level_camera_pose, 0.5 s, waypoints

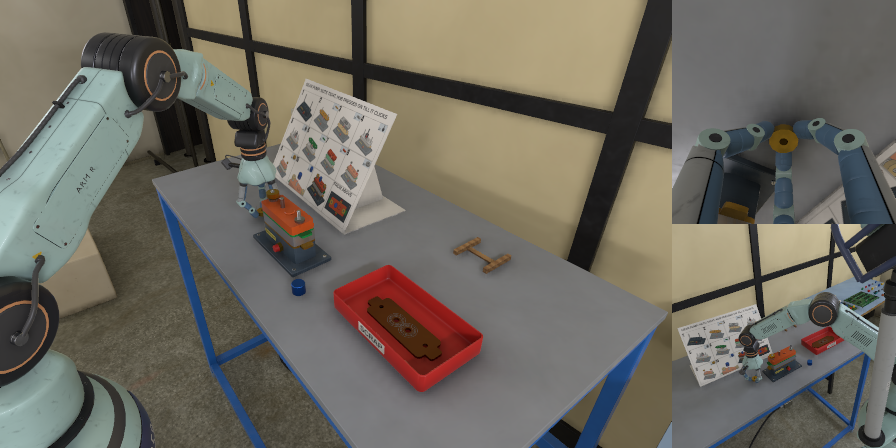R -209 544 939, 0 100 1, 83 -1 56, 24, tips 0 -20 145, 17 9 146, -17 9 146. Base. Camera 568, -2 53 85, 100 4 0
R448636485500600501583499556024t500500500i500500500m500500500 B500500500

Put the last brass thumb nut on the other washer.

R456607471500600501583499556009t500509496i489494495m512494494
